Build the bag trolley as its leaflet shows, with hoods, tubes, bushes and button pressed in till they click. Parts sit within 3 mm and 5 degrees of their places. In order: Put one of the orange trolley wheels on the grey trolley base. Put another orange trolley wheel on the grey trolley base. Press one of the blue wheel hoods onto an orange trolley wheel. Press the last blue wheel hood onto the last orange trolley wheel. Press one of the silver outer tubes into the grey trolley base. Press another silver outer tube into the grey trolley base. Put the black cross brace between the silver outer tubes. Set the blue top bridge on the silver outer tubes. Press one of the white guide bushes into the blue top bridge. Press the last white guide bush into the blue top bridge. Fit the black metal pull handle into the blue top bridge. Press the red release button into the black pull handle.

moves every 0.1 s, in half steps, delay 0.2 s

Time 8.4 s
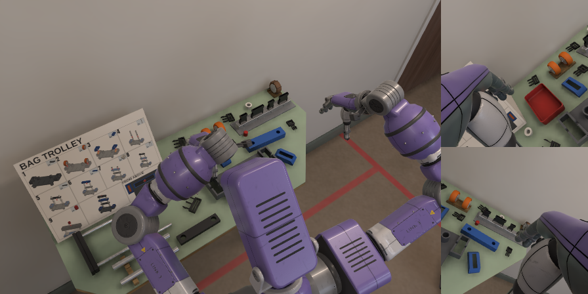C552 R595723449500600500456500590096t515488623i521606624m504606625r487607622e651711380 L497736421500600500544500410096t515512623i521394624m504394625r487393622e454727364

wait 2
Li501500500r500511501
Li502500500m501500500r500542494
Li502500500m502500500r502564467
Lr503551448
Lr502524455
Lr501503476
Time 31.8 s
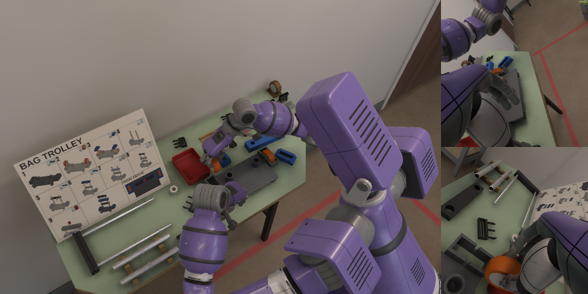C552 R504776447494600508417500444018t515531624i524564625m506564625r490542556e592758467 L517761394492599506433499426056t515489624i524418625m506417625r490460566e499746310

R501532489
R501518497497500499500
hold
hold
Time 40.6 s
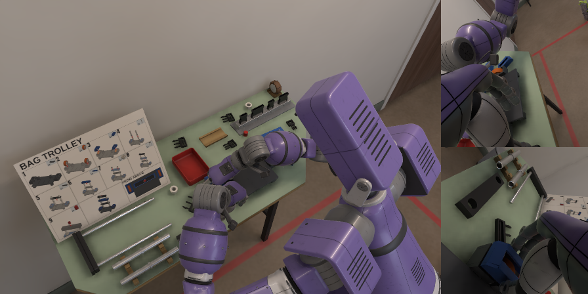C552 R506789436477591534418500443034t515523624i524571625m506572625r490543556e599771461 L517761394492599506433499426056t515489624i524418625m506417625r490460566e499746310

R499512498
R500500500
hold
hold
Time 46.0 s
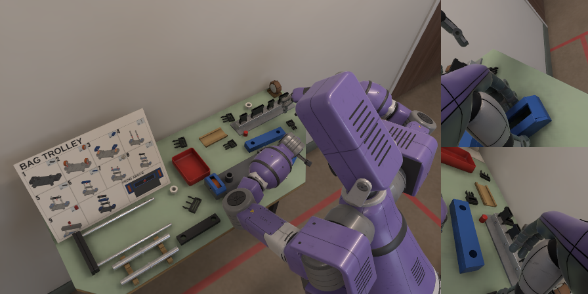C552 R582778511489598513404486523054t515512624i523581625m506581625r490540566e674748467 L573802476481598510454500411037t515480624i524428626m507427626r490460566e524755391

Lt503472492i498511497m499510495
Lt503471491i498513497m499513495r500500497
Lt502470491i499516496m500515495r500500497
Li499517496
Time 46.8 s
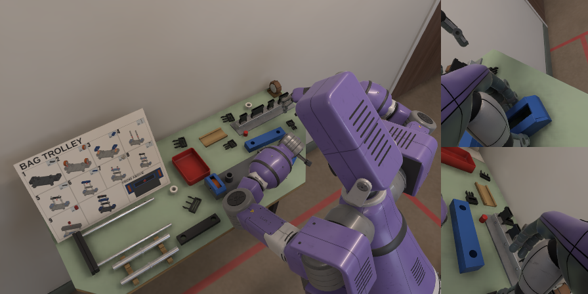C552 R582778511489598513404486523054t515512624i523581625m506581625r490540566e674748467 L573802476481598510454500411034t515478624i524429625m507428625r490459560e524755391

L500462500500508500500
L496438499500516500500e475452506
L487424498500528500500r500499499e462428506
L470426493500536500500e456432495
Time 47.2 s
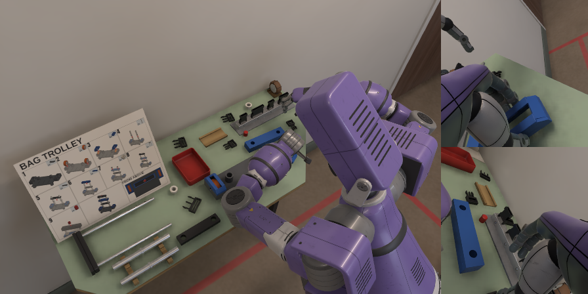C552 R582778511489598513404486523054t515512624i523581625m506581625r490540566e674748467 L573798476482598510451500413034t515478624i524429625m507428625r490458557e523753391

L453438486499538498500e458452480
L437454481499538498500
L426474480500538500500
L436502483500530500500
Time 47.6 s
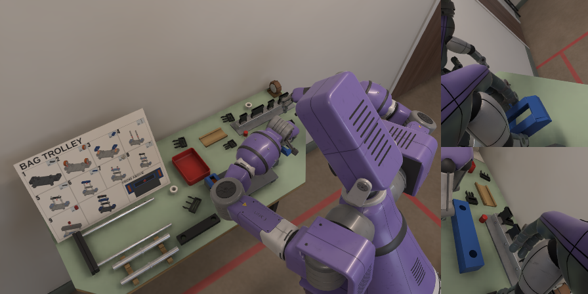C552 R582778511489598513404486523054t515512624i523581625m506581625r490540566e674748467 L565782474485598515429500429034t515478624i524429625m507428625r490457556e514740390

L461528490500516500500
L485534494498506501500
L497520499
L500504500
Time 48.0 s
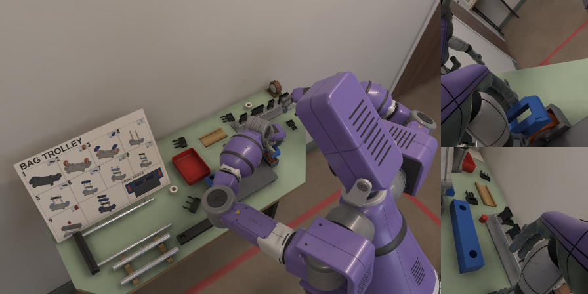C552 R582778511489598513404486523054t515512624i523581625m506581625r490540566e674748467 L554784471488598518418500443034t515478624i524429625m507428625r490457556e509740384

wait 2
L500500500
L502504499499498498500
L504506499
L502508499501498497500
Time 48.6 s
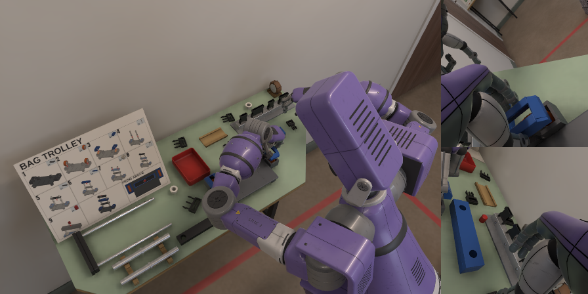C552 R582778511489598513404486523054t515512624i523581625m506581625r490540566e674748467 L554785471488598517418500443034t515478624i524429625m507428625r490457556e509741384

L500508500
L500510500500500500500
L500510500
L502510499
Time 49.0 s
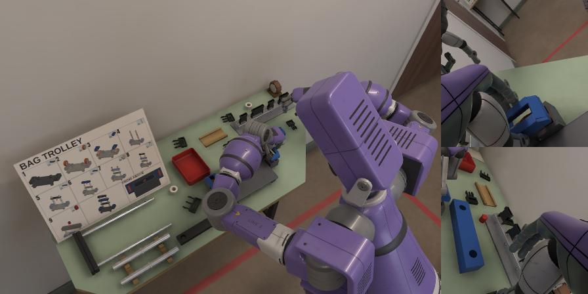C552 R582778511489598513404486523054t515512624i523581625m506581625r490540566e674748467 L555786471489598517418501442034t515478624i524429625m507428625r490457556e509742383

L500508500
L500508500
L502510499
L502510499
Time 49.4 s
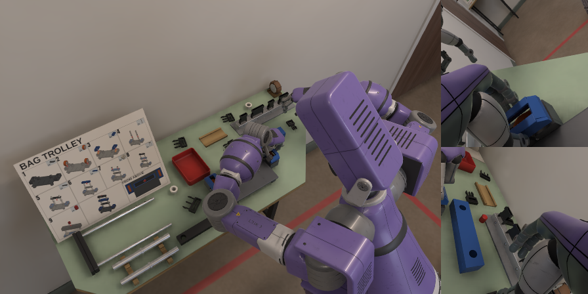C552 R582778511489598513404486523054t515512624i523581625m506581625r490540566e674748467 L555789470489598517418501442034t515478624i524429625m507428625r490457556e510743383

L502508499
L502510499
hold
L500500500
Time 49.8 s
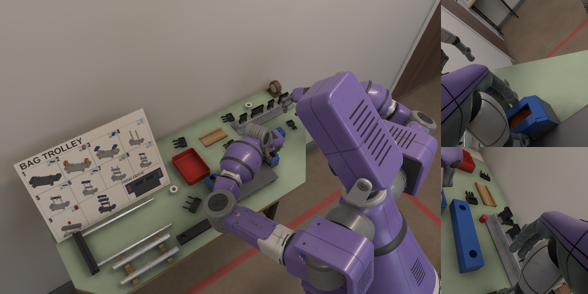C552 R582778511489598513404486523054t515512624i523581625m506581625r490540566e674748467 L555790470489598517418501442034t515478624i524429625m507428625r490457556e510744383

Lt505470490
hold
hold
hold
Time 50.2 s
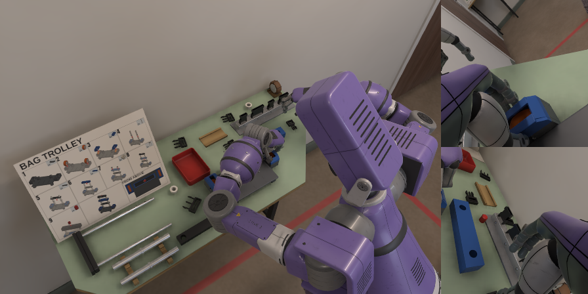C552 R582778511489598513404486523054t515512624i523581625m506581625r490540566e674748467 L555790470489598517418501442034t514478624i524429625m507428625r490457556e510744383

hold
L502498499t504476493i498513497m499512497
Lt501490498i499505499m500505499
L500496500t500501500i500499500m500499500
L501490497t500501500i500499500
L502474493500498500500t500501500i500498500m500498500
L498458486500494500500t500501500i500498500m500498500
L480452465499484498500t500505500i500495500m500495500r500500501
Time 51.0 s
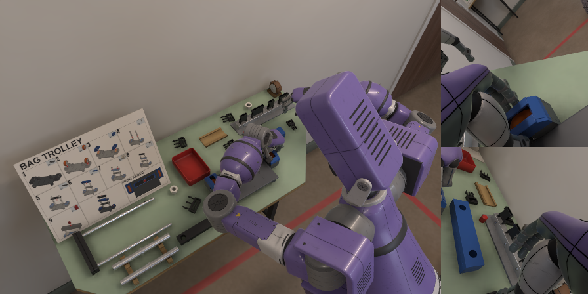C552 R582778511489598513404486523054t515512624i523581625m506581625r490540566e674748467 L555790470489598517418501443038t514480624i524427625m507426625r490457556e510744383

L457456440499474496500t500508500i500492500m500493500r500501505
L439472430498468494500i500494500
L427488427498466494500t501504500r500501505
L425500426498468494500r500501505e460498404
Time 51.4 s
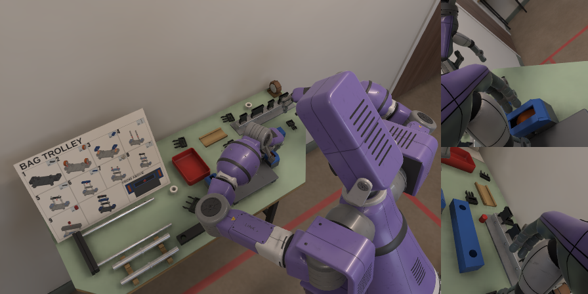C552 R582778511489598513404486523054t515512624i523581625m506581625r490540566e674748467 L551780463488598516425502434047t514484624i524422625m507421626r490458558e503741376

L424504424498468494500m499500500e467496399
L426506423498468494500r500501503e475498399
L428506423499468496500
L428502423497468497500
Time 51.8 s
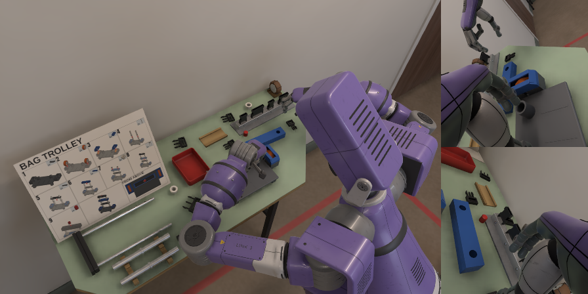C552 R582778511489598513404486523054t515512624i523581625m506581625r490540566e674748467 L537779449489599513442504419054t515488624i524419625m507419626r490459564e494740355

L426500423496468495500
L427504427498468494500
L426506423499466496500
L426504423499468496500e513474411
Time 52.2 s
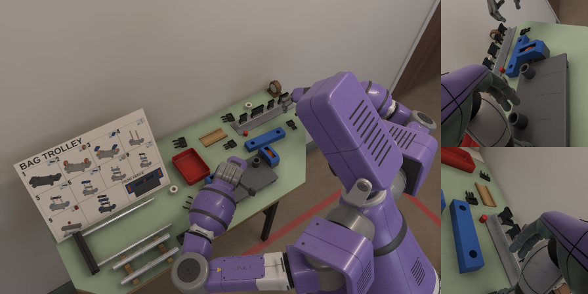C552 R582778511489598513404486523054t515512624i523581625m506581625r490540566e674748467 L519780430490599509466505406054t515488624i524419625m506419626r490460566e492739333

L424500424498468494500
L424500422498468494500
L425502419497468497500
L427502425497468497500
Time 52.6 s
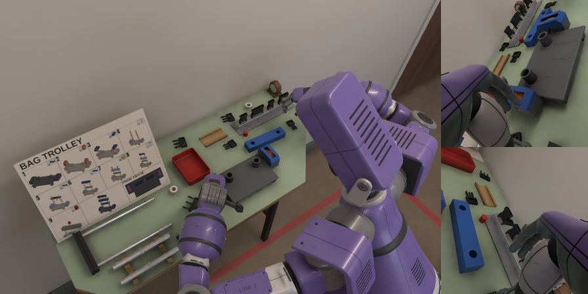C552 R582778511489598513404486523054t515512624i523581625m506581625r490540566e674748467 L503780413492599506490505401054t515488624i524419625m506419626r490460566e494735312

L426500428498466494500
L426502430499468496500
L423502426499468496500
L421502425499466496500
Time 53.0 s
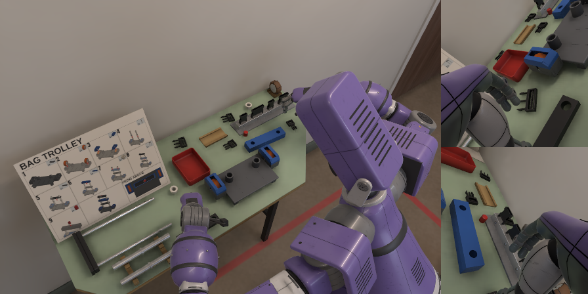C552 R582778511489598513404486523054t515512624i523581625m506581625r490540566e674748467 L487780396494600503515504401054t515488624i524419625m506419626r490460566e500730297

L425504426499468496500
L430510428499468496500
L436518433499470496500
L454530450499476496500
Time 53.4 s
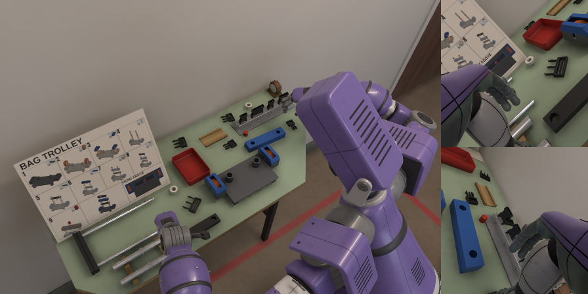C552 R582778511489598513404486523054t515512624i523581625m506581625r490540566e674748467 L470781380497600501539502408054t515488624i524419625m506419626r490460566e506725288

L473534469499482498500
L489524485497490499500
hold
hold
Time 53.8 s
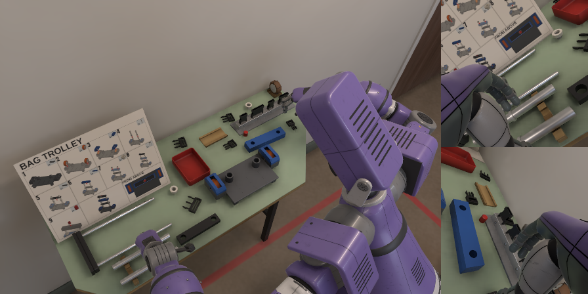C552 R582778511489598513404486523054t515512624i523581625m506581625r490540566e674748467 L460787369500600501555501417054t515488624i524419625m506419626r490460566e508724285

hold
L501516504t500494500i500506500m500506500
L502532506501498502500t500488500i500511500m500511500
L501540504t500492500i499504500m500504499
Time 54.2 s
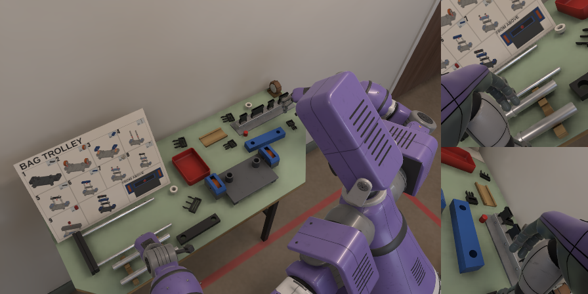C552 R582778511489598513404486523054t515512624i523581625m506581625r490540566e674748467 L460788369500600500556500417054t515488624i524419625m506419626r490460566e508724285

L500540500t499500500i500501500m500501500
L499536498t500498500i500503500m500503500
L502530499t500495499i500505499m500504499
L502518499t501482496i499510498m500509497r500500498
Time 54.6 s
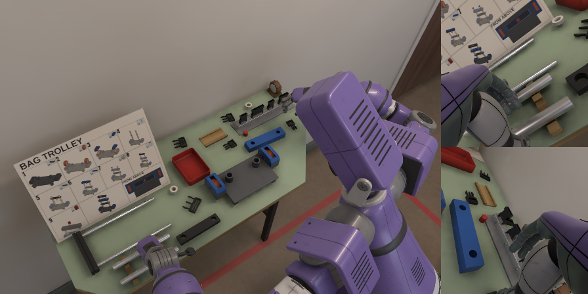C552 R582778511489598513404486523054t515512624i523581625m506581625r490540566e674748467 L460794369499600500557500418038t515479624i523426626m506426625r490460566e507726286

Lt500498500i500501500m500502500r500500501
Lt500495500i500503500m500503500r500500499
Lt500507502i501497501m500498502r500500501
Lt500502501i500501500m500501501
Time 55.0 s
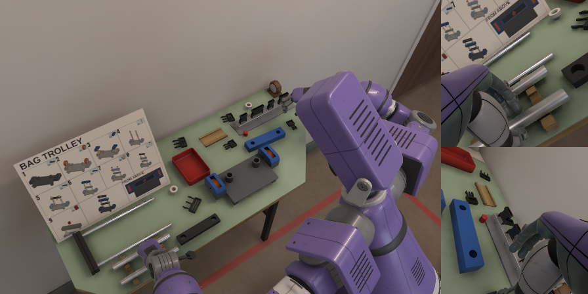C552 R582778511489598513404486523054t515512624i523581625m506581625r490540566e674748467 L460800369499600500557500418022t515469622i523433624m506432624r490460565e507728287

Lt500498501i500503501m500503501r500500501
Li500504500m500505500
Lt500495500i500505500m500505500
Lt500495500i500506500m500505500
Lt500495500m500505500
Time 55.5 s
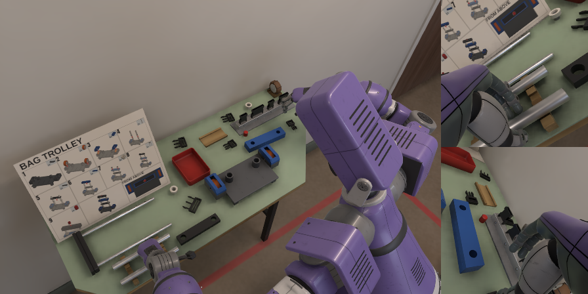C552 R582778511489598513404486523054t515512624i523581625m506581625r490540566e674748467 L460800369499600500557500418022t515471624i524435626m506434625r490460566e507728287

Lt500501500i500505500m500505500
Lt500498499i500502499m500501499
Lt501488496i499505498m500504497r500500499
Lt502478493i498508497m500507496r500500497
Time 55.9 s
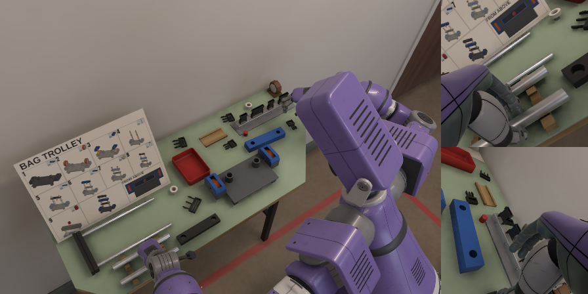C552 R582778511489598513404486523054t515512624i523581625m506581625r490540566e674748467 L460799369499600500557500418015t515469625i524439626m506439626r490460566e507728287

Lt502474490i498511496m500510495
Lr500500497
Lt502476491r500500497
Li498512496
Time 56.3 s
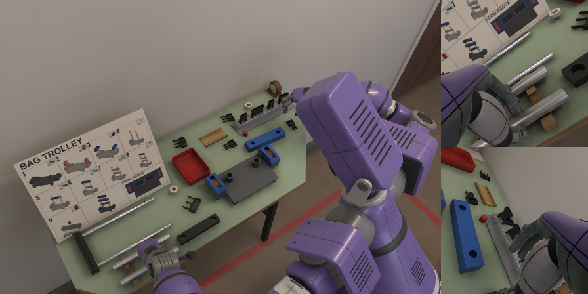C552 R582778511489598513404486523054t515512624i523581625m506581625r490540566e674748467 L460800369499600500557500418012t515467624i523440625m506440625r490460564e507728287

Lr500500497
L499494503
L499474503503500497500r500499497
L503450503506500492500
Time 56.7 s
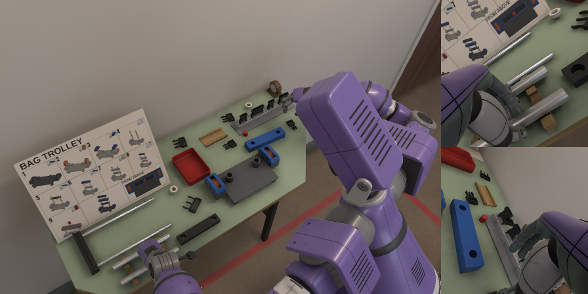C552 R582778511489598513404486523054t515512624i523581625m506581625r490540566e674748467 L460800369499600500557500418012t515467624i524440625m507440624r490460560e507728287

L517432513512498485500
L532424532518496479500t503477491r500499498
L544430549522496476500
L552440561523496474500
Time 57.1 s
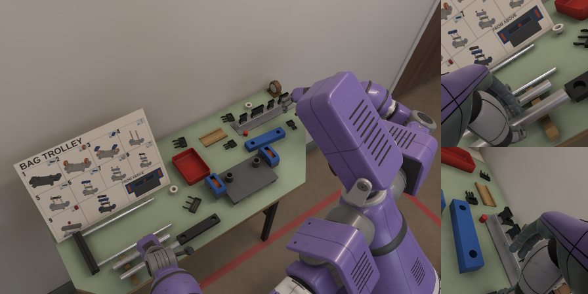C552 R582778511489598513404486523054t515512624i523581625m506581625r490540566e674748467 L462790371505600505558501418012t515467624i524440625m507440625r490459558e508725285

L554444567525496473500
L553446565523496475500e489498512
L555444564523494475500e488494515
L555444564523496475500e488500515
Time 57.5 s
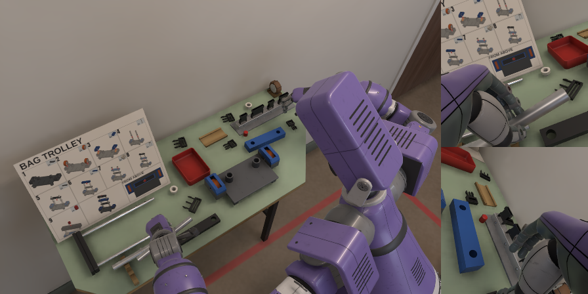C552 R582778511489598513404486523054t515512624i523581625m506581625r490540566e674748467 L473776384523595522561504421012t515467624i524440625m507440625r490458556e507724286

L557448563523496474500
L554448562523496474500
L557450563523496474500
L557454565523496475500
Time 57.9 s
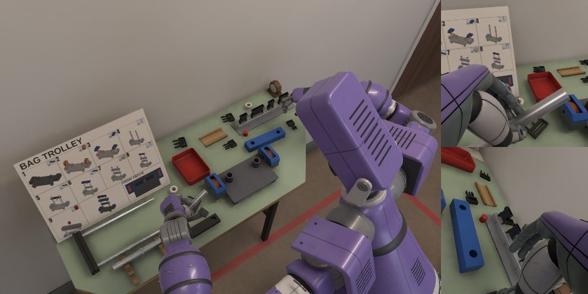C552 R582778511489598513404486523054t515512624i523581625m506581625r490540566e674748467 L486764398539584538564505424012t515467624i524440625m507440625r490458556e505724289

L561462568525496475500
L561470568525494475500
L564482572523494474500
L569494576523496474500
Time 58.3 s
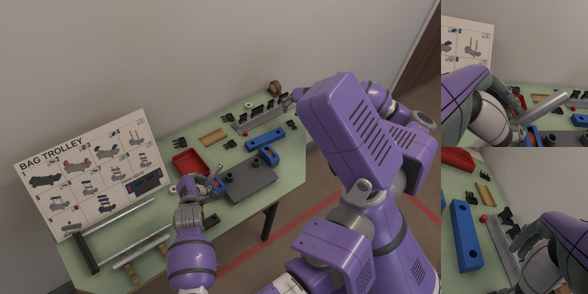C552 R582778511489598513404486523054t515512624i523581625m506581625r490540566e674748467 L497754411551569551567505426012t515467624i524440625m507440625r490458556e501727295

L570502578523496475500
L567506577523496475500
L570510578525496473500
L568512579525494473500
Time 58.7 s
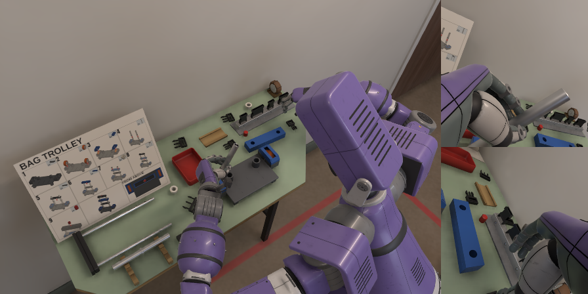C552 R582778511489598513404486523054t515512624i523581625m506581625r490540566e674748467 L512750427560549563570505429012t515467624i524440625m507440625r490458556e497737306

L565512575523492474500
L564512574523494475500e565618582
L567514575522494476500e580608583
L565518569520494479500
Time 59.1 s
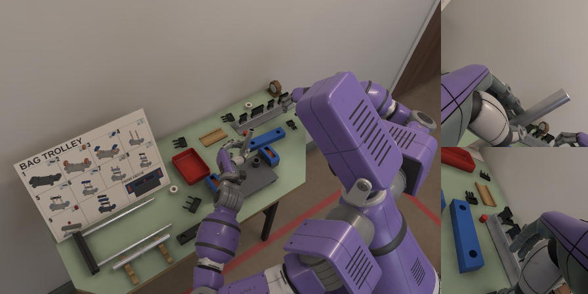C552 R582778511489598513404486523054t515512624i523581625m506581625r490540566e674748467 L527751445566524571573503432012t515467624i524440625m507440625r490458556e503761324

L542532545512496485500t504477491m499510496r500499500
L517542520504498494500
L502530506
hold
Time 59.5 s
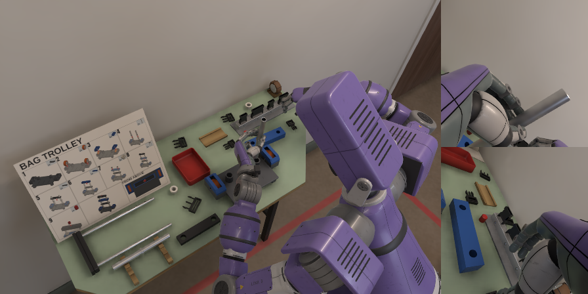C552 R582778511489598513404486523054t515512624i523581625m506581625r490540566e674748467 L542755460565501576576500435012t515467624i524440625m507440625r490458556e519780338

hold
hold
L501502497
L501504497
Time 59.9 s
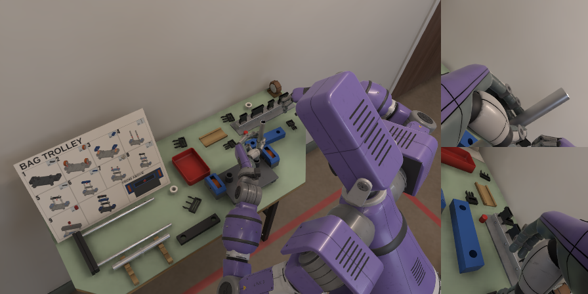C552 R582778511489598513404486523054t515512624i523581625m506581625r490540566e674748467 L542759461565500576576500435012t516467624i524440626m507440625r490457556e521782338

L501506497
L500508500
L500510500
L500512500
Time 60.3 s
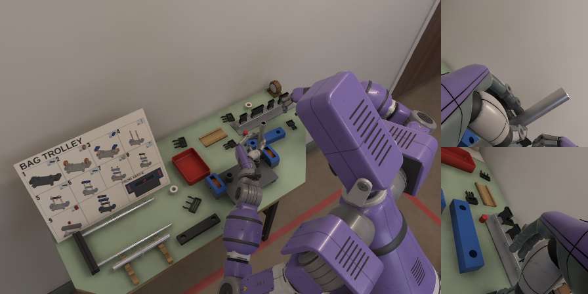C552 R582778511489598513404486523054t515512624i523581625m506581625r490540566e674748467 L542760461565501576576500435012t516467624i524440626m507440625r490457556e522782337

L498512501
L498510501
L500508500
L500510500
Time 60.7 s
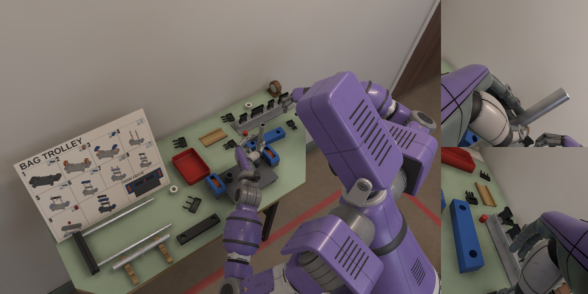C552 R582778511489598513404486523054t515512624i523581625m506581625r490540566e674748467 L542762461565501576576500435012t516467624i524440626m507440625r490457556e522783337

L500512500
L500512500
L500510500502500499500
L500508500
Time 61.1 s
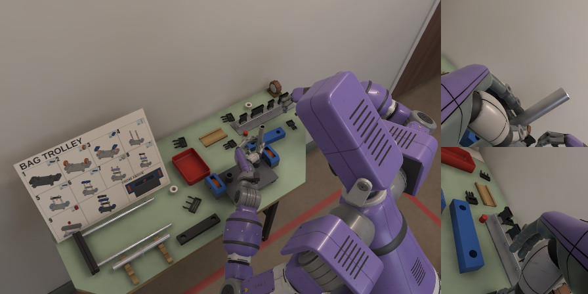C552 R582778511489598513404486523054t515512624i523581625m506581625r490540566e674748467 L542764461565501576576500435012t516467624i524440626m507440625r490457556e523783336

L500510500
L500510500
L500510500
L500510500
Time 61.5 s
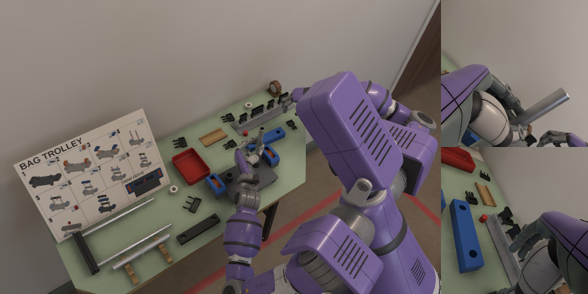C552 R582778511489598513404486523054t515512624i523581625m506581625r490540566e674748467 L542767461565500576576500435012t516467624i524440626m507440625r490457556e524784336

L500510500
L500510500
L500510500
L500510500498500501500
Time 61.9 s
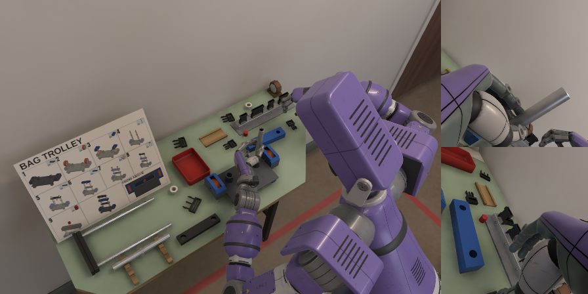C552 R582778511489598513404486523054t515512624i523581625m506581625r490540566e674748467 L542768461565500576576500435012t516467624i524440626m507440625r490457556e524784336

L500500500
hold
L498500501500500500500
hold
